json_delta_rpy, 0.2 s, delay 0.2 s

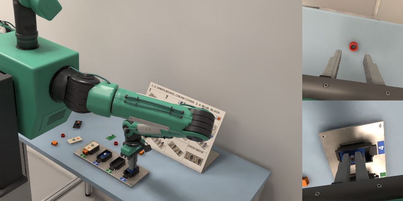R 328 -294 52, 0 -5 -100, -100 1 0, 10. L 564 359 58, 0 1 -100, 100 -1 0, 42. Base. Camera -720 -1057 1126, 72 48 -49, 59 -80 8

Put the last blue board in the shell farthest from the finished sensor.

{"right": {"position": {"x": 0.5, "y": 1.5, "z": -5.0}, "rotation": {"roll": -2.4, "pitch": 0.4, "yaw": 0.0}, "grip": 0.00}, "left": {"position": {"x": 0.4, "y": 0.2, "z": -0.3}}}
